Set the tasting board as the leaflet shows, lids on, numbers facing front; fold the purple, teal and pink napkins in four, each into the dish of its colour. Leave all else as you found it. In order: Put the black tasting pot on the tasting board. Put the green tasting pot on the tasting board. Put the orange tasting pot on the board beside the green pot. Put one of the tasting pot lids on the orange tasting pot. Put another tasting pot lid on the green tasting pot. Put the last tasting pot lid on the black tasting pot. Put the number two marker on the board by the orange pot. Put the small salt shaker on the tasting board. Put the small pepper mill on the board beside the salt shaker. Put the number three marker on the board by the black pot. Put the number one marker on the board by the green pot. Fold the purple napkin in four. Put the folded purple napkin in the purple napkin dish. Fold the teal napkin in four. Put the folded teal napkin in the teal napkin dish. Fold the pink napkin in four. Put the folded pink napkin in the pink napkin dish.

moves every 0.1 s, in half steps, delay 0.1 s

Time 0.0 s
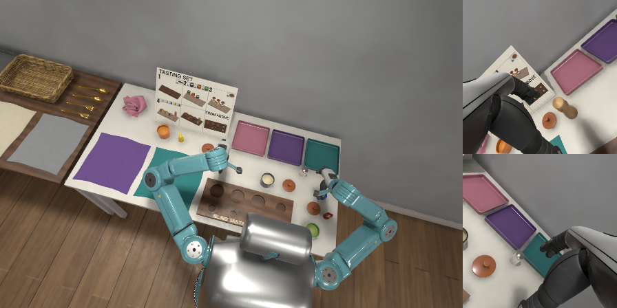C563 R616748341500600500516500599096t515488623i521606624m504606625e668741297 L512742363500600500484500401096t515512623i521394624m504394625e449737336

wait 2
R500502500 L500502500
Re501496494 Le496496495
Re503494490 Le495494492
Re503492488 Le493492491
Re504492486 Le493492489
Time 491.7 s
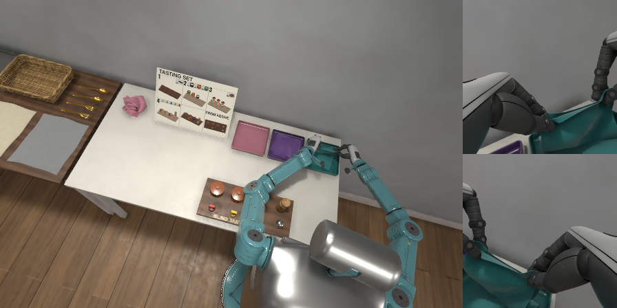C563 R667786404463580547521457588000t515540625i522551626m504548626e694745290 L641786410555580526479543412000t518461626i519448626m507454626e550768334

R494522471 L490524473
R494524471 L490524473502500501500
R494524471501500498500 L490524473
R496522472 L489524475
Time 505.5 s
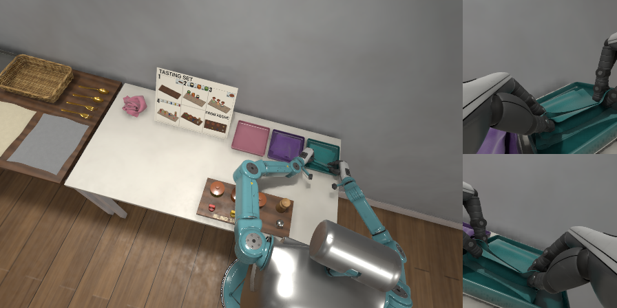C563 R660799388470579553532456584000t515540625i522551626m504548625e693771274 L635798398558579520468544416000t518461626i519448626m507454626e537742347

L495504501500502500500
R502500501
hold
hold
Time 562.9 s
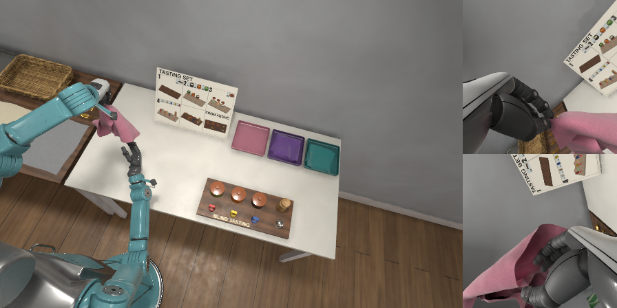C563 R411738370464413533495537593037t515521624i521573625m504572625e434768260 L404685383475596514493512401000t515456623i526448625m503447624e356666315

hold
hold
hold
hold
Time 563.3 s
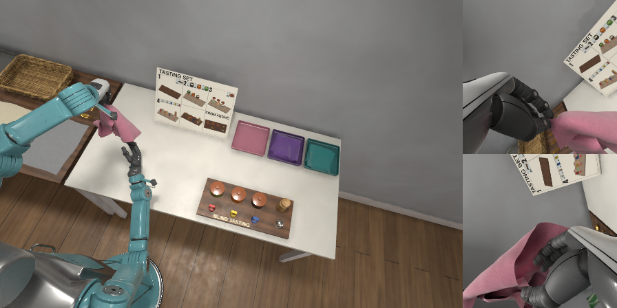C563 R411738370464413533495537593037t515521624i521573625m504572625e434768260 L404685383475596514493512401000t515456623i526448625m503447624e356666315

hold
hold
hold
hold
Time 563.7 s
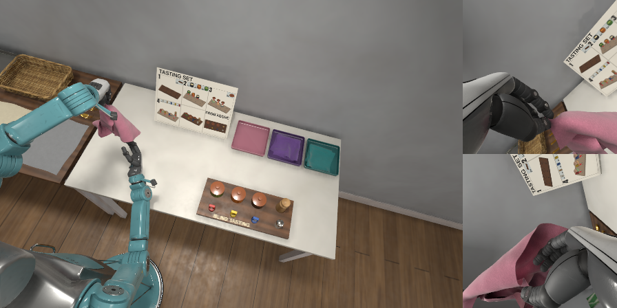C563 R411738370464413533495537593037t515521624i521573625m504572625e434768260 L404685383475596514493512401000t515456623i526448625m503447624e356666315

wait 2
R495492504
R490482508e502494508
R486472512e505492515
R483468513e507492516
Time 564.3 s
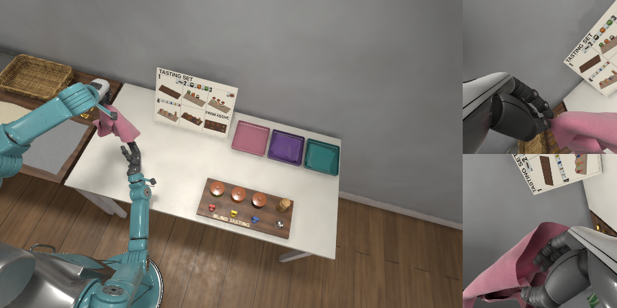C563 R410736371464413533495537593037t515521624i521573625m504572625e434767261 L404685383475596514492512401000t515456623i526448625m503447624e356666315

R482464515e508492518
R485464514e506492517
R488468512e503492515
R490478508e500494512
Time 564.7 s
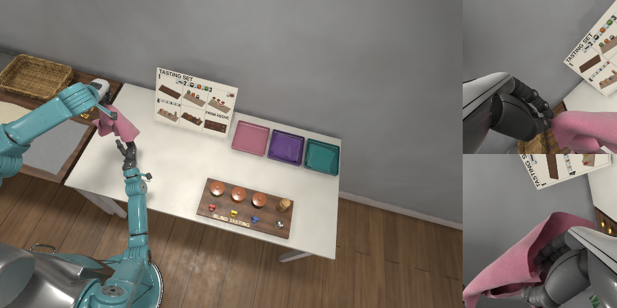C563 R407729374464413533495537593037t515521624i521573625m504572625e435766265 L404685383475596514493512401000t515456623i526448625m503447624e356666316

R495486504e499496506
Re499498502
R500500500
hold
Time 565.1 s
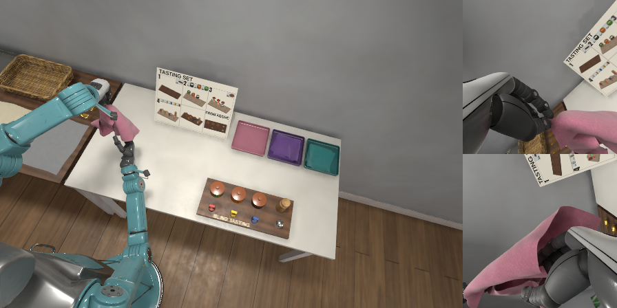C563 R406726375464413533495537593037t515521624i521573625m504572625e435765266 L404685383475596514492512401000t515456623i526448625m503447624e356666315

hold
hold
hold
hold
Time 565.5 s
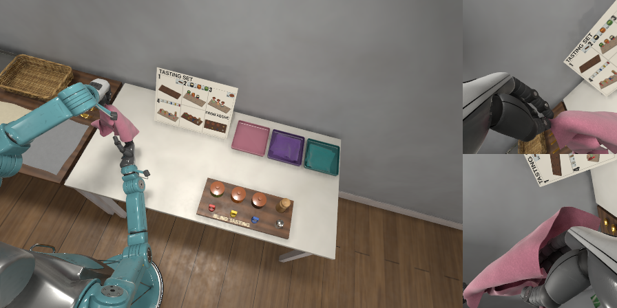C563 R406726375464413533495537593037t515521624i521573625m504572625e435765266 L404685383475596514493512401000t515456623i526448625m503447624e356666316

hold
hold
hold
hold
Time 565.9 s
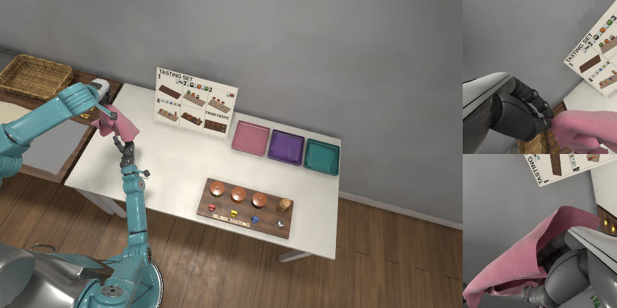C563 R406726375464413533495537593037t515521624i521573625m504572625e435765266 L404685383475596514493512401000t515456623i526448625m503447624e356666316

hold
R499500502t500504500i500497500m500497500
R501500503t500507500i500494500m500493500
R500502504t500512500i500489500m500489500
R500502504t500504500i500496500m500496500
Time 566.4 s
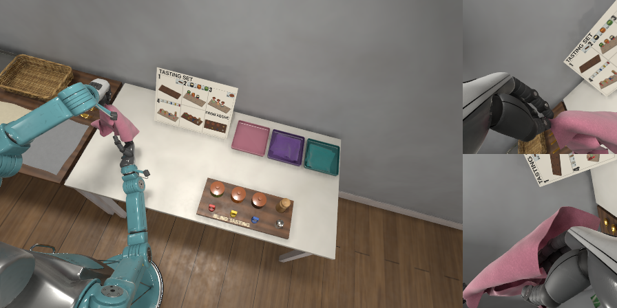C563 R405726376464413533495537593031t515524624i521570625m504569625e435764266 L404685383475596514493512401000t515456623i526448625m503447624e356666316

R500502504t500504500i500496500m500496500
Rt500503500i500496500m500496500
Ri500496500
Rt500504500i500496500m500495500
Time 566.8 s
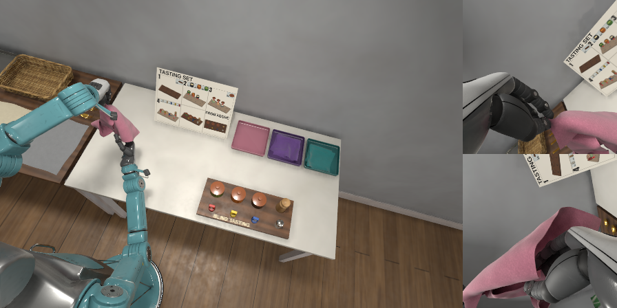C563 R405726376464413533495537593018t515530624i521563625m504562625e435764267 L404685383475596514493512401000t515456623i526448625m503447624e356666316

Rt500504500i500496500m500495500
Rt500504500i500496500
Rt500505500i500496500m500495500
Rt500505500i500495500m500495500
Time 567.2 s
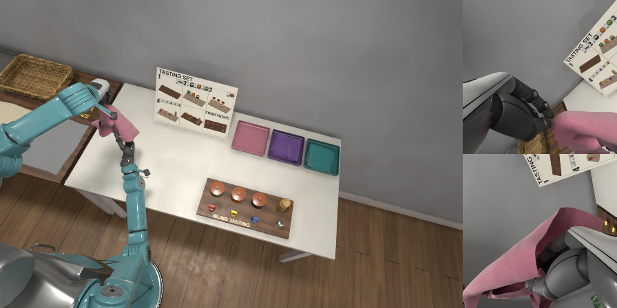C563 R405726376464413533495537593007t515535624i521558625m504556625e435764267 L404685383475596514493512401000t515456623i526448625m503447624e356666316

Rt500505500m500495500
Rt500505500i500495500m500495500
Rt500505500i500495500m500495500
Rt500506500i500494500m500495500
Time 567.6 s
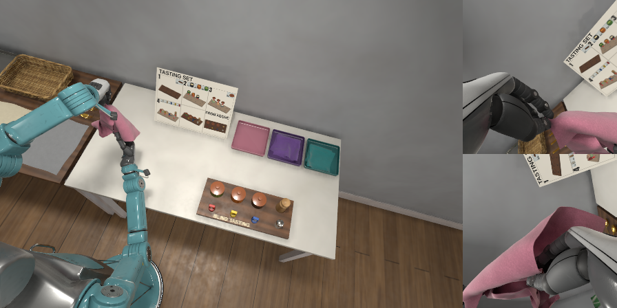C563 R405726376464413533495537593000t515540625i521554626m504551626e435764267 L404685383475596514493512401000t515456623i526448625m503447624e356666316

Rt500507499i500493498
Rt500509497i499493498m500496498
Rt502520492i498487495m501493496
Rt503530487i497482492m501489494
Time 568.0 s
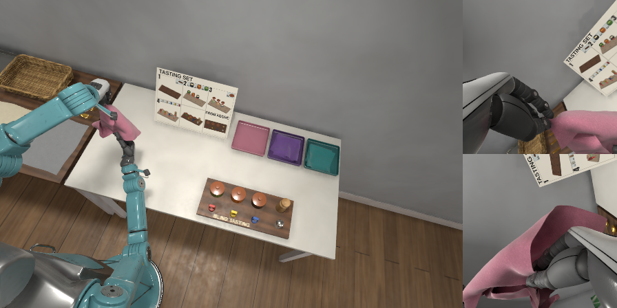C563 R405726376464413533495537593000t515539626i522550626m504549627e435764267 L404685383475596514493512401000t515456623i526448625m503447624e356666316

Rt503533486i497480491m501489494
hold
hold
hold
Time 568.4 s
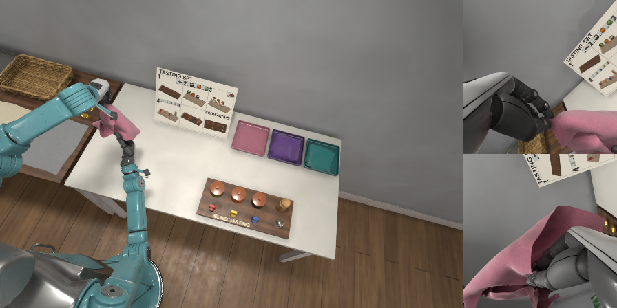C563 R405726376464413533495537593000t516540626i522549625m507548626e435764267 L404685383475596514493512401000t515456623i526448625m503447624e356666316

hold
hold
hold
hold
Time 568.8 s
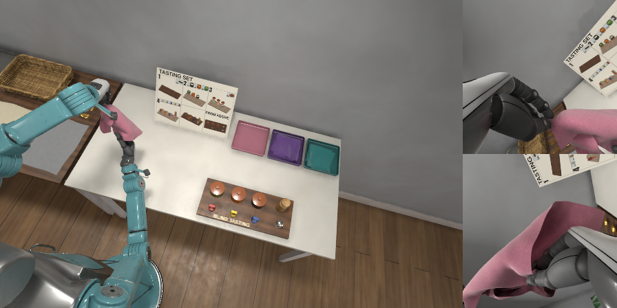C563 R405726376464413533495537593000t516541626i522549625m508548626e435764267 L404685383475596514493512401000t515456623i526448625m503447624e356666316

hold
hold
hold
hold
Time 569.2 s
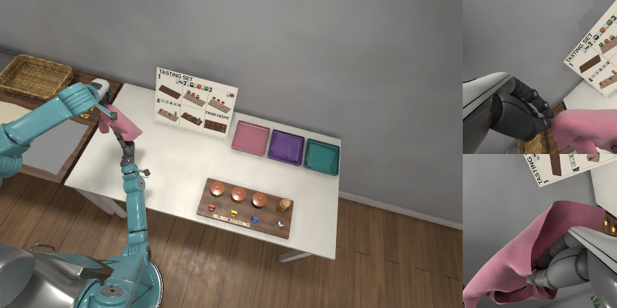C563 R406726376464413533495537593000t516541626i522550625m508548626e435764267 L404685383475596514493512401000t515456623i526448625m503447624e356666316

hold
hold
hold
hold
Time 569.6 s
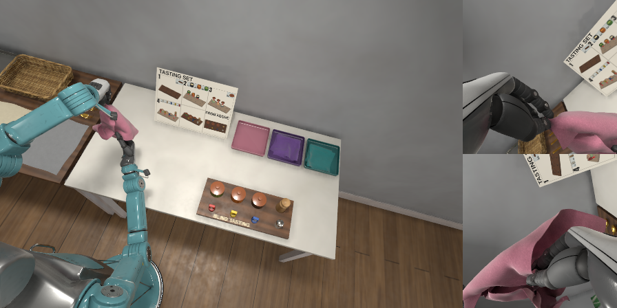C563 R405726376464413533495537593000t516541626i522550625m508548626e435764267 L404685383475596514493512401000t515456623i526448625m503447624e356666316

hold
hold
hold
hold
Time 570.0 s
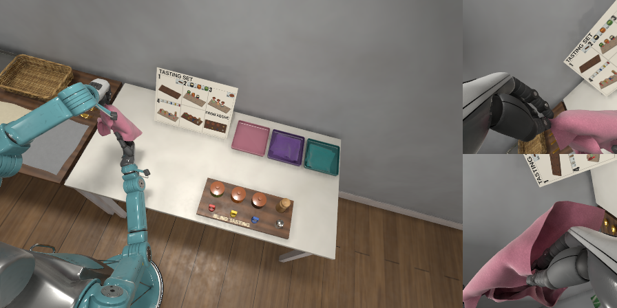C563 R405726376464413533495537593000t516541626i522550625m508548626e435764267 L404685383475596514493512401000t515456623i526448625m503447624e356666316

hold
hold
hold
hold
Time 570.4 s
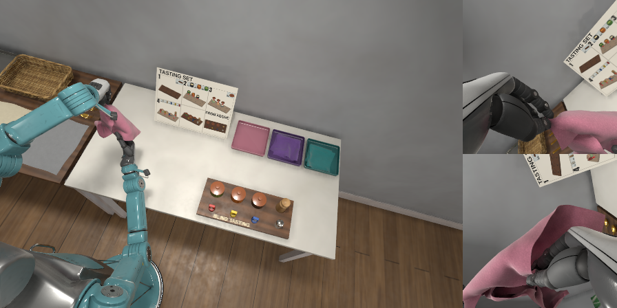C563 R405726376464413533495537593000t516541626i522550625m508548626e435764267 L404685383475596514493512401000t515456623i526448625m503447624e356666316

hold
hold
hold
hold
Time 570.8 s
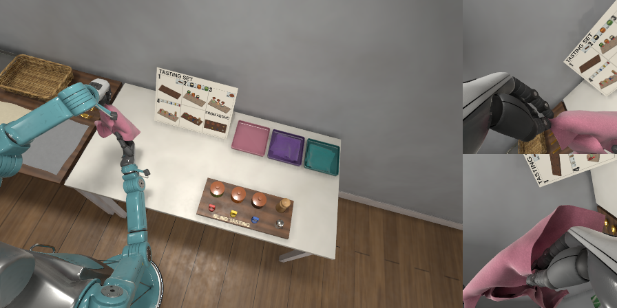C563 R405726376464413533495537593000t516541626i522550625m508548626e435764267 L404685383475596514493512401000t515456623i526448625m503447624e356666316

hold
hold
hold
hold
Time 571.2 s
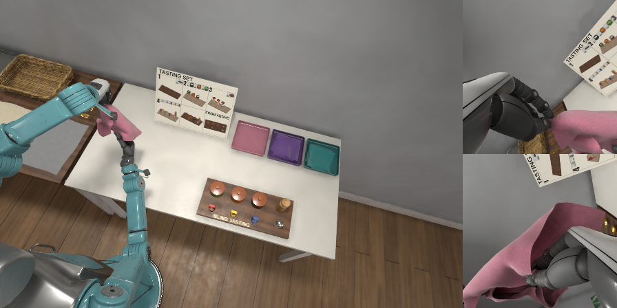C563 R405726376464413533495537593000t516541626i522550625m508548626e435764267 L404685383475596514493512401000t515456623i526448625m503447624e356666316

hold
hold
hold
hold
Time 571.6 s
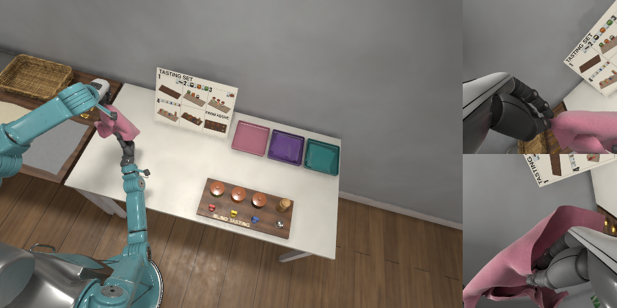C563 R405726376464413533495537593000t516541626i522550625m508548626e435764267 L404685383475596514493512401000t515456623i526448625m503447624e356666316

hold
R502498501501500498500
R504498500501500494500 L496502500499500497500t503479490i494514493
R508496498504498486500 L494506499500502496500m501507497
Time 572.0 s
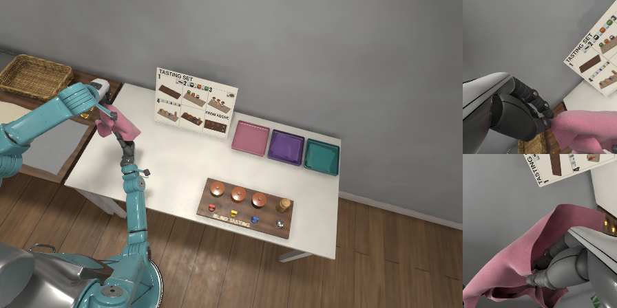C563 R406726377464413533496537593000t516541626i522550625m508548626e435764267 L404685383475596514493512401000t515456623i526448625m503447624e356666316

R514492496505494480500 L489508498499504495500t504478490i495515493
R516488496506492474500 L487512499498504492500
R521488496508492470500e564486510 L482512499499504490500
R522486494509492468500e561482511 L480514498499504490500
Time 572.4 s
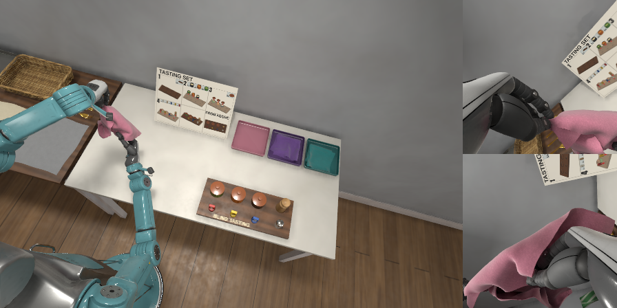C563 R408725376451418529497535594000t516541626i522550625m508548626e444763268 L402686382480597514491512401000t515456623i527449624m504447624e348667320

R522486494509492466500e564478510 L480514498497504489500i492512494
R522486494509492466500e563474512 L483514497497504489500
R522486494509490466500e558472511 L483514497498506492500i493513494
R521484496509492466500e554470511 L483514497498506492500i496516493
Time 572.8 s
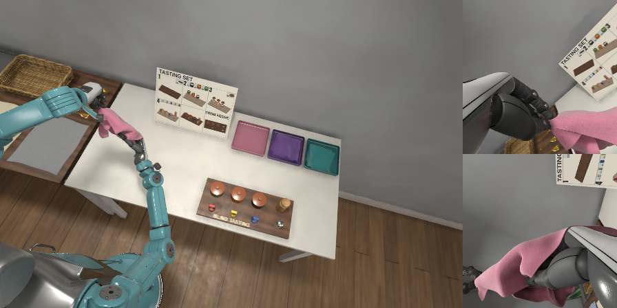C563 R411723374431430521500529596000t516541626i522550625m508548626e457758271 L399689382488598514489512401000t513456623i523448625m503447624e338669324

R519484495509492466500 L483514497497504489500
R519484495509492466500 L485514498497504489500
R519482495509492466500 L485514498497504489500i494514493m501509496
R517482494509492466500 L488516497496504491500t504477489
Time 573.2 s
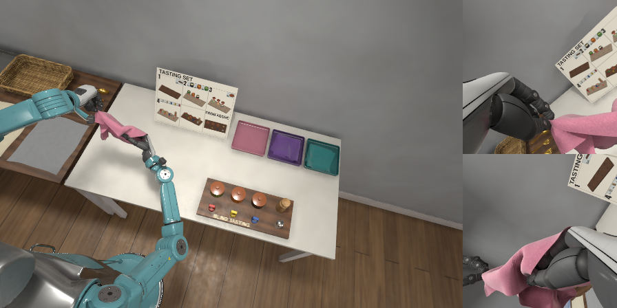C563 R415720373415448512500522597000t516541626i522550625m508548626e469751273 L396692381495599513486512402000t514456623i526450625m504446625e329671327

R515480495507492465500 L488516497497504489500
R515480495507494465500 L486520496497504489500
R515480495507494465500 L485524498496506486500
R512482495507494465500 L486524496495506485500
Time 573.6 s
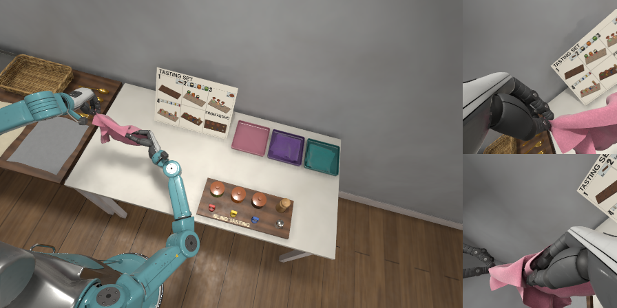C563 R418717371404471505500517599000t516541626i522550625m508548626e479741275 L393696380503599511484511402000t513456623i525450625m503446625e322675329

R510480494507492465500 L489526496495506485500
R510480494509492466500 L490526497495504485500
R512478495507494465500 L490526497495504485500
R509478496507496465500 L491528495494506487500
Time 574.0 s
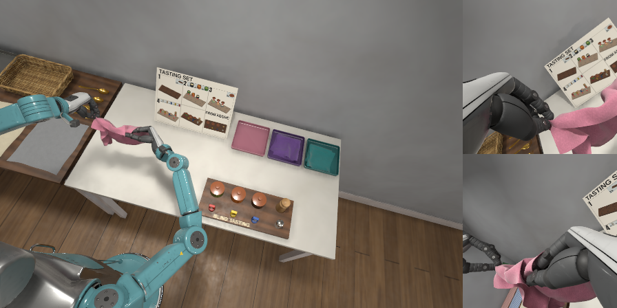C563 R420714370400496499498511599000t516541626i522550625m508548626e485731278 L391701380515599507481510402000t513456623i525450625m503446625e313681331

R508478495507496465500 L493528496495506488500
R506480494507494465500e515444509 L493526496496504486500
R506478494507494465500e513444510 L493526496495504485500
R505478496507494465500e508448510 L493526496495506485500
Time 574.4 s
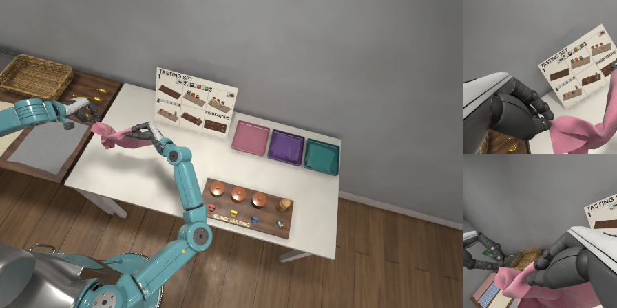C563 R422710369402521496497507600000t516541626i522550625m508548626e489720279 L390707379524597504479509403000t513456623i525450625m503446625e307687331

R505480496507494465500e503452511 L493528496495506485500e468524495
R505480496508492467500e498456511 L493528496495504485500
R503480495508492467500e496458511 L493526496493504484500
R500484496509490466500e495456513 L496526495493506484500
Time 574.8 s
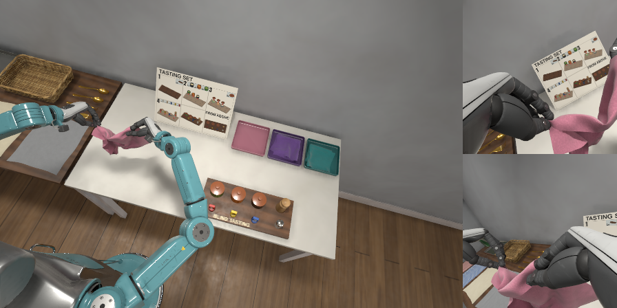C563 R423707368411545494494502600000t516541626i522550626m508548626e490709282 L389712378535594499476508403000t513456623i525450625m503446625e300693330

R499484497509490466500e492456514 L499526495494506483500
R499484497509490466500 L499524495494504483500
R498484496510488467500 L499518495495504485500
R497486498509486468500 L500518496494504487500
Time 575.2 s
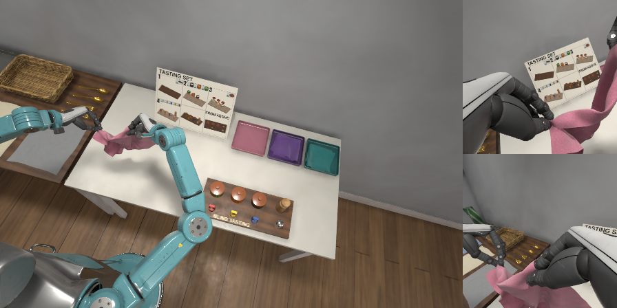C563 R424704367425566491487498599000t516541626i522550625m508548626e488701284 L389717376546589493473507404000t513456623i525450625m503446625e295699329

R496488500509486468500 L502518497495504485500
R494490499509486468500 L504518498493504484500
R492490498509486468500 L503516495493504484500
R492490498509484468500 L503516495493502484500
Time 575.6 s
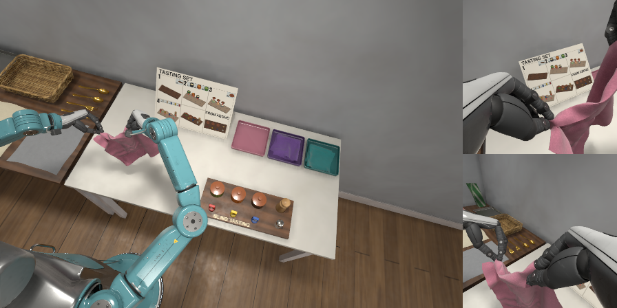C563 R424703367443582490476495597000t516541626i522550626m508548626e484694287 L389721375554583488471505404000t513456623i525450625m503446625e292704327

R492492498509484468500 L506516494495502485500
R491492499508482470500 L506518494493504484500
R491492499508482470500 L506518494494504483500
R492494498508484470500 L505516496494504483500
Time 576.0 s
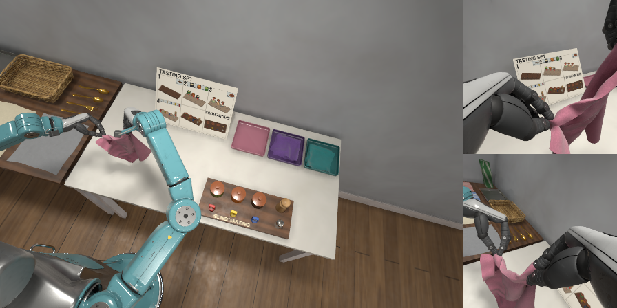C563 R423701366464593491464496593000t516541626i522550626m508548626e480688290 L391724374563576483469504405000t513456623i525450625m503446625e290709326

R492494498510484471500 L503516495495504485500
R494494499508486475500 L502514497494502487500
R494496499505488480500 L504512498495502488500
R496496500504492486500 L504508498
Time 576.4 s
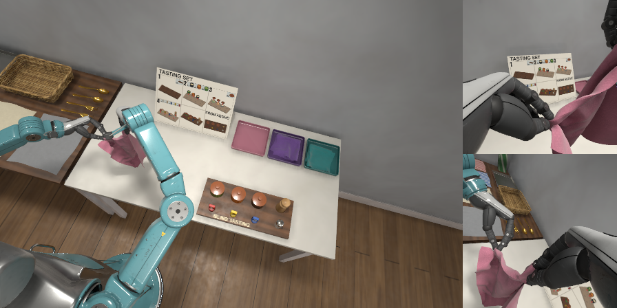C563 R422700366485599494453498588000t516541626i522550626m508548626e475683292 L392727372570568479468504405000t513456623i525450625m503446625e288714324

R497498498503496490500 L501506498498500496500
R498498499502498497500 L501502498
hold
hold
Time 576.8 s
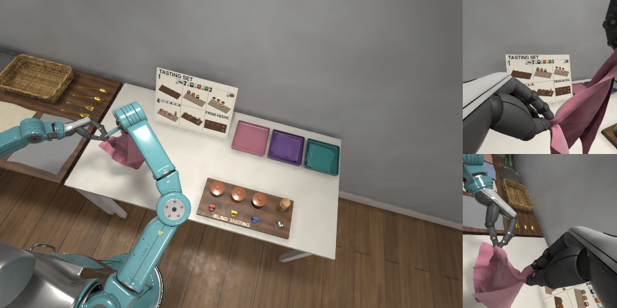C563 R422700366493600496449500586000t516541626i522550626m508548626e473681292 L392728372573565477467503406000t513456623i525450625m503446625e288715324

hold
hold
hold
hold
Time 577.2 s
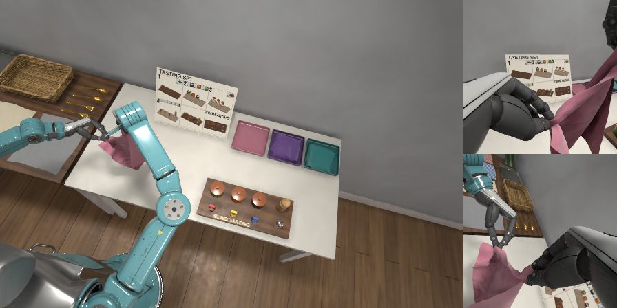C563 R422700366492600496449500586000t516541626i522550626m508548626e473681293 L392728372573565477467503406000t513456623i525450625m503446625e288715324

hold
hold
hold
hold
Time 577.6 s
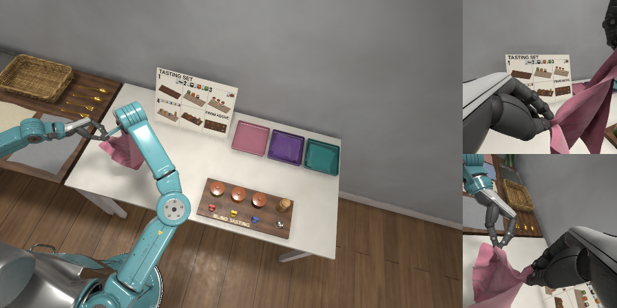C563 R422700366492600496449500586000t516541626i522550626m508548626e473681293 L392728372573565477467503406000t513456623i525450625m503446625e288715324

hold
hold
hold
hold
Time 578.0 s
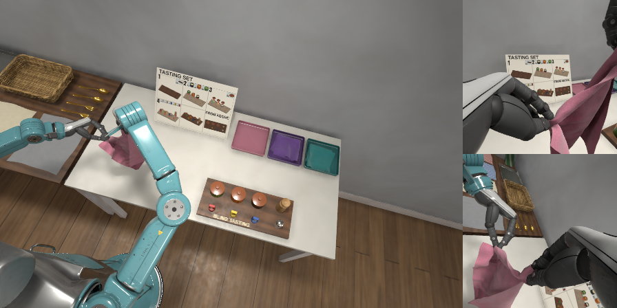C563 R422700366492600496449500586000t516541626i522550626m508548626e473681293 L392728372573565477467503406000t513456623i525450625m503446625e288715324

hold
hold
hold
hold
hold
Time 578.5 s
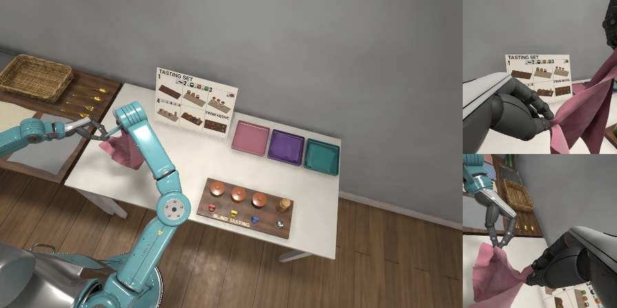C563 R422700366492600496449500586000t516541626i522550626m508548626e473681293 L392728372573565477467503406000t513456623i525450625m503446625e288715324

hold
hold
L499498502
L497496501t504483493i495510495m501507497
L495496501t503499499i496500499m501498499
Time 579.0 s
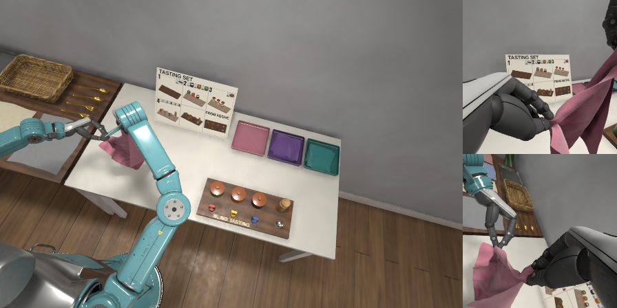C563 R422700366492600496449500586000t516541626i522550626m508548626e473681293 L392728372573565477467503406000t513456623i525450625m503446625e288715324

L495496501t502505501i497496500m501498500
R500500500501498498500 L495498501499502497500t503513502i499489501m501493500
R498500499503496495500 L493500500t504520501i499482500m500487500
R497500498508492491500 L486504501498500496500t502521500i499481500m500486500
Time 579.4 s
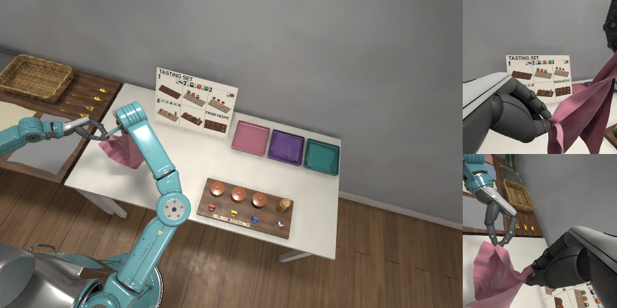C563 R422700366493600496449500586000t516541626i522550626m508548626e473681293 L391727372573564477467503406002t514461624i522445625m504443625e287715324

R495500497512488488500 L480506498497500494500t500513500i499488500m500489500
R495500497514484485500 L474510496496502491500t500505500i500495500
R495500497516482481500e502488497 L472512497494502490500
R492500498518480478500 L469514498494502490500t500499500e473508482
